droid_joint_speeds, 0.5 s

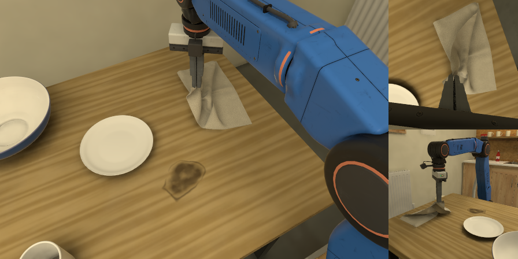R joints 92 15 81 1 83 33, 254 -756 104, 1 -1 -100, -82 57 -1, 2. Camera 520 -246 647, -27 -54 -80, -89 46 -2

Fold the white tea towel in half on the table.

[0.27, -0.17, 0.24, 0.21, -0.06, -0.95, 1.00]
